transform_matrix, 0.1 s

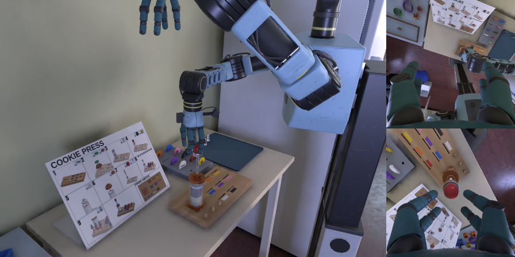R 398 77 279, -1 0 -100, -59 81 0, 45, tips 19 -31 131, 19 31 132, -19 28 131, -19 -27 131. L 449 196 669, 0 0 -100, 0 -100 0, 112, tips 19 66 131, 19 -66 131, -19 -66 131, -19 66 131. Base. Camera 119 920 745, 28 -87 -41, -95 -32 2
right matrix: -0.808 -0.589 -0.005 0.398 -0.589 0.808 0.002 0.077 0.003 0.004 -1.000 0.279; gripper: 0.045; thumb: 0.019 -0.031 0.131; index: 0.019 0.031 0.132; middle: -0.019 0.028 0.131; ring: -0.019 -0.027 0.131
left matrix: 1.000 0.001 -0.002 0.449 0.001 -1.000 -0.002 0.196 -0.002 0.002 -1.000 0.669; gripper: 0.112; thumb: 0.019 0.066 0.131; index: 0.019 -0.066 0.131; middle: -0.019 -0.066 0.131; ring: -0.019 0.066 0.131
base: 0.000 0.000 0.000

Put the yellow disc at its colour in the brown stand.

right gripper: 0.048; thumb: 0.019 -0.032 0.131; index: 0.019 0.033 0.131; middle: -0.019 0.032 0.131; ring: -0.019 -0.032 0.131
left matrix: 1.000 0.001 -0.002 0.449 0.001 -1.000 -0.001 0.195 -0.002 0.001 -1.000 0.669
